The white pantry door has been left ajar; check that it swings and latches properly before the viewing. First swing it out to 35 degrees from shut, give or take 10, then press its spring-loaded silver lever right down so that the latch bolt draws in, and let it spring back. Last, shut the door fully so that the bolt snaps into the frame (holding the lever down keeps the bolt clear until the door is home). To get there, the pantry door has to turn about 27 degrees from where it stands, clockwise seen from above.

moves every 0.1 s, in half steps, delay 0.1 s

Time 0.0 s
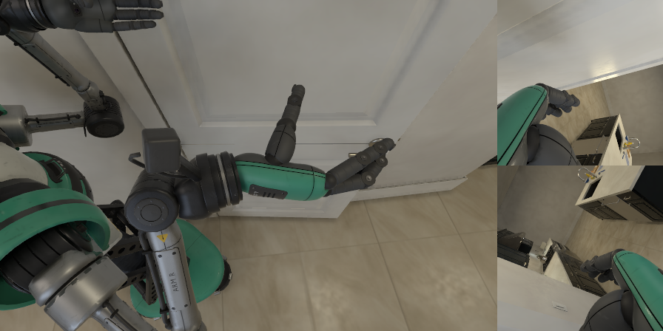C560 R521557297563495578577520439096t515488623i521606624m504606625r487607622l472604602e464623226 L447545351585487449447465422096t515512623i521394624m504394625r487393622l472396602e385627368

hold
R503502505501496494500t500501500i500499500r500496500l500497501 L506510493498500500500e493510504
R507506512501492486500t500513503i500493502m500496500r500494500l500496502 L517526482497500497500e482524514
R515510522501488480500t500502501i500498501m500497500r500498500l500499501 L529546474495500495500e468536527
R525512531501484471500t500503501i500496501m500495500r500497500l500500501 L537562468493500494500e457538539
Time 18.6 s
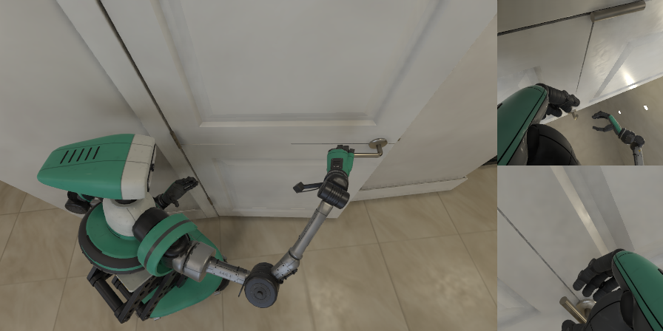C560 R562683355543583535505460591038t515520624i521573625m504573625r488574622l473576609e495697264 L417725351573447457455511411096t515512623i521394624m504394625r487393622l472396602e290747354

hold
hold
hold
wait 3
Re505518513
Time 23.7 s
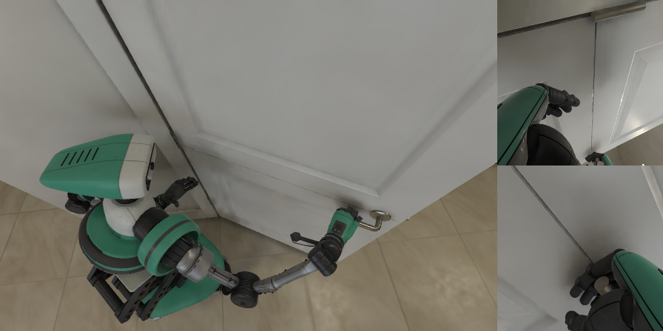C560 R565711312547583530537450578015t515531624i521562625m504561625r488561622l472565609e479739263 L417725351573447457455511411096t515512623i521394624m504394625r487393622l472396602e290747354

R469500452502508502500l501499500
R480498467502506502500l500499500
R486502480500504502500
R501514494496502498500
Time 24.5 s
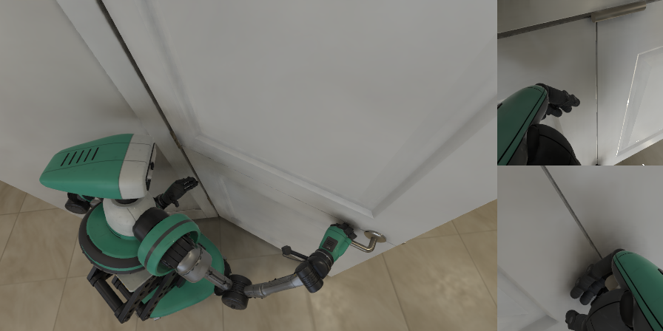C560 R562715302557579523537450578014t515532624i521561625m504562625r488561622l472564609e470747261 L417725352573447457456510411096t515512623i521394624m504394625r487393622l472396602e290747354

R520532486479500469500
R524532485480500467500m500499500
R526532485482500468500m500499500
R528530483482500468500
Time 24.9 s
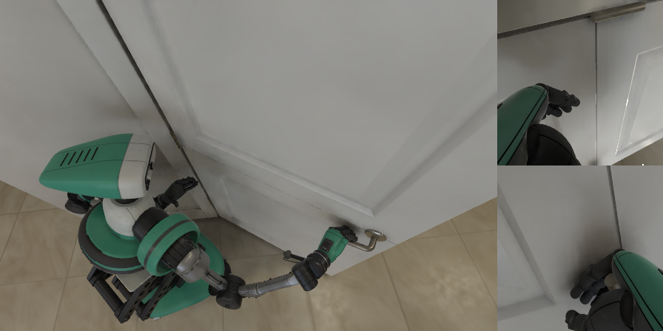C560 R566720299575565512526454585015t515532624i521561625m504562625r488561622l472564609e465751261 L417725351573447457455511411096t515512623i521394624m504394625r487393622l472396602e290747354

R530528481481500470500
R528526481488500480500
R524526483495498491500
R522520486
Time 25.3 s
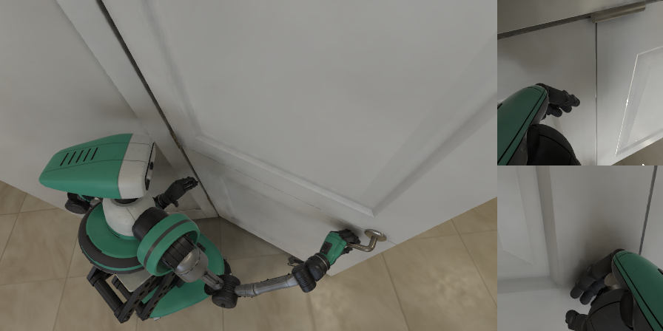C560 R571725296586551506517460590014t515532624i521561625m504562625r488561622l472564609e460755262 L417725352573447457455511411096t515512623i521394624m504394625r487393622l472396602e290747354

R520516488
R515512490502500502500
hold
hold
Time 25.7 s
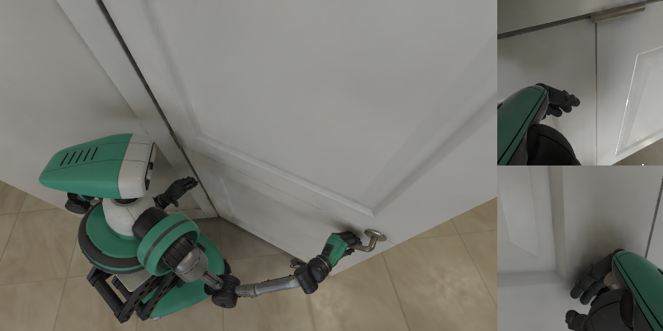C560 R572726296586550506517460590014t515532624i521561625m504562625r488561622l472564609e460755262 L417725352573447457455511411096t515512623i521394624m504394625r487393622l472396602e290747354

R502498496
R494488503504500504500
R487484509510500515500l501500499
R482484512517498526500
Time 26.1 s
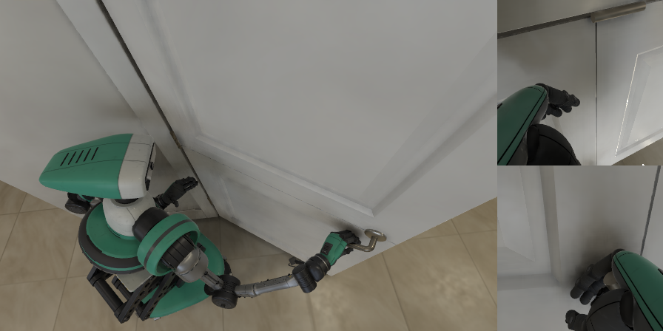C560 R570723296585552506519459589014t515532624i521561625m504562625r488561622l472564609e460755262 L417725351573447457455511411096t515512623i521394624m504394625r487393622l472396602e290747354

R480484512520498533500
R480482512522500533500l499500500
R482480512520500533500l499500501
R484478512520498533500
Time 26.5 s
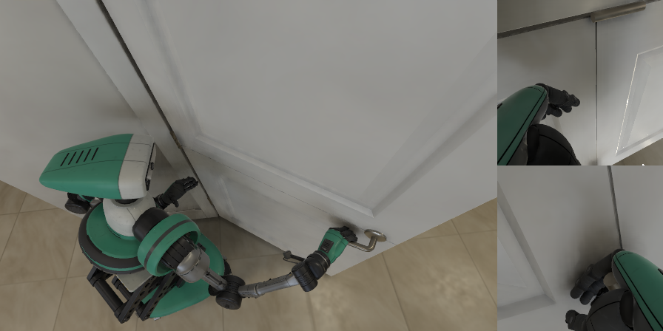C560 R565719299571569514529453583014t515532624i521561625m504562625r488561622l473564609e464752261 L417725351573447457455511411096t515512623i521394624m504394625r487393622l472396602e290747354

R484476512520498533500
R485474510521500531500
R487476507515500524500
R488476503510500517500
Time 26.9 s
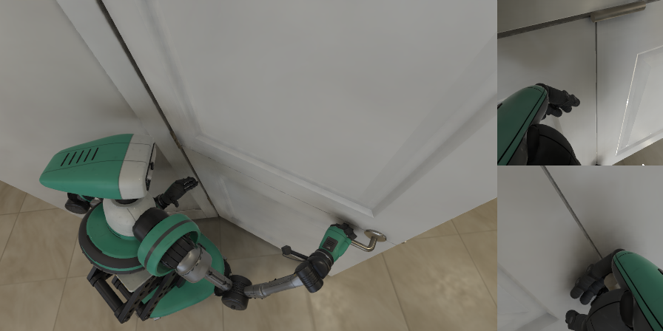C560 R561714302553581525540450577014t515532624i521561625m504562625r488561622l472564610e471747261 L417725351573447457455511411096t515512623i521394624m504394625r487393622l472396602e290747354

R490480499505500509500
R494484497
R500492502498500500500
R509498511494500497500
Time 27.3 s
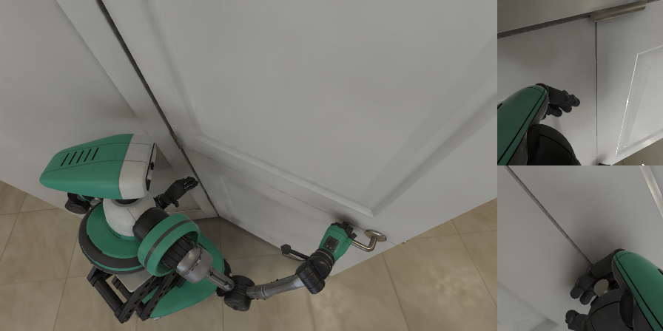C560 R559710302548583527543451576014t515532624i521561625m504562625r488561622l472564610e473743260 L417725351573447457455511411096t515512623i521394624m504394625r487393622l472396602e290747354

R518500522493498495500
R526500533493498495500
R536500551493496493500
R543502563491494493500m500504501e529476513
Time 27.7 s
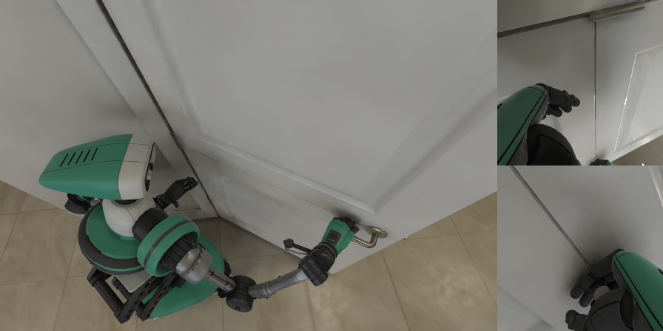C560 R563710307551583524540452578012t515532624i521561625m504558624r488561622l472564610e475742260 L417725351573447457455511411096t515512623i521394624m504394625r487393622l472396602e290747354

R548502574491492493500m500505501
R549500578491490493500m500505501
R545500582491490491500
R542498584493492489500t500497500i500503500m499505500r500503500l500503500
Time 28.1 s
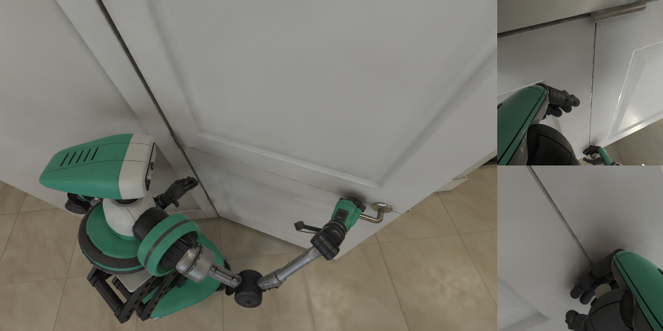C560 R572710324554581522532456584015t515532624i521561625m504563626r488561622l472564610e482735263 L417725351573447457456511411096t515512623i521394624m504394625r487393622l472396602e290747354

R539494583493492487500t500493500i500507500m500506500r500507500l500506500
R534490585493490487500t500494500
R530486586493490487500m500504500
R526484586494490485500m500503500
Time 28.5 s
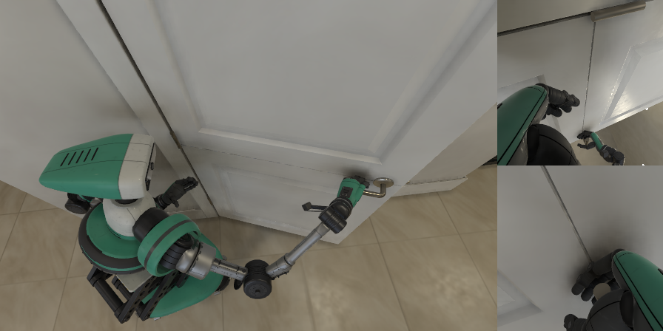C560 R580709342559578521522459588026t515527624i521567625m504568625r488568622l472569610e490727270 L417725351573447457455511411096t515512623i521394624m504394625r487393622l472396602e290747354

R520482585496490483500
R514480582498492484500m500500499
R509480580498492484500m500499500
R505482577500492484500
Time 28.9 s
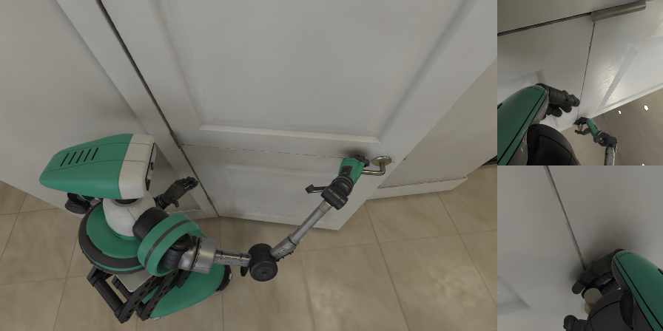C560 R584705361566572523512460591028t515526624i521568625m504569625r488568622l472570609e494722283 L417725351573447457456510411096t515512623i521394624m504394625r487393622l472396602e290747354

R503486575500494482500
R502490569500496482500m500499500
R501494561500496484500
R500498554498498484500
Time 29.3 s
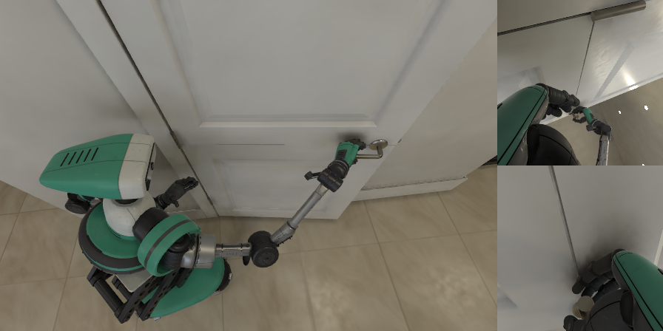C560 R585702378574562526503459591027t515526624i521568625m504568625r488568622l472570609e495721295 L417725351573447457456511411096t515512623i521394624m504394625r487393622l472396602e290747354

R501498544500500482500
R500500536500500484500
R500502530499498490500
R501496522
